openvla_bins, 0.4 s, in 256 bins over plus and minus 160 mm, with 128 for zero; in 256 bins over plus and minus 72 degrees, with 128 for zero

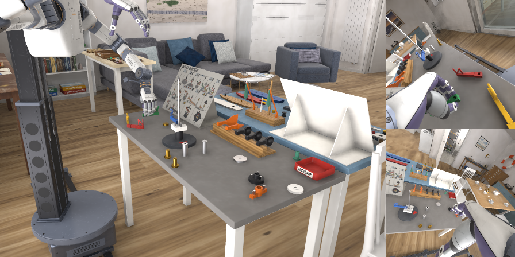R -215 -324 1076, 0 87 49, 100 -2 4, 96, tips 15 -12 123, 21 106 124, 4 106 125, -13 107 122, -28 104 102. L -259 -82 1738, -6 94 33, -39 -33 86, 11, tips 15 -31 124, 21 -57 126, 4 -56 125, -13 -54 122, -28 -53 110. Base. Camera 598, 0 -93 -36

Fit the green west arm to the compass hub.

128 128 128 128 128 128 255 128 128 128 128 128 128 128 128 128 128 128 128 128 128 128 146 116 110 128 128 128 0 128 128 128 128 128 128 128 128 128 128 128 128 128 128 128 128 128 128
